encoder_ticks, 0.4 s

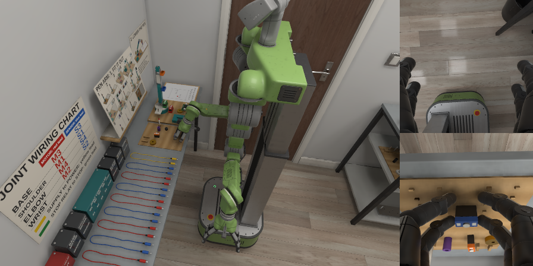R joints -22 -29 27 107 141 102 80, 410 -102 14, 37 0 -93, 0 100 0, 26, tips 18 -19 147, 18 22 147, -18 22 147, -18 -23 147. L joints 90 -26 7 127 148 106 -128, 88 491 21, 3 34 -94, 100 -9 0, 126, tips 18 74 147, 18 -74 147, -18 -74 147, -18 74 147. Torso joints 708. Base. Camera 157 902 1082, 8 -70 -71, -99 -16 4
1799,1724,2350,3262,3649,3204,2954,26,18,-19,147,18,22,147,-18,22,147,-18,-23,147,3070,1750,2127,3490,3733,3250,589,126,18,74,147,18,-74,147,-18,-74,147,-18,74,147,708,0,0,2048

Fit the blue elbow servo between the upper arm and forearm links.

1799,1724,2349,3262,3649,3202,2955,10,18,-10,147,18,15,147,-18,22,147,-18,-24,147,3070,1750,2127,3490,3733,3251,589,126,18,74,147,18,-74,147,-18,-74,147,-18,74,147,708,0,0,2048
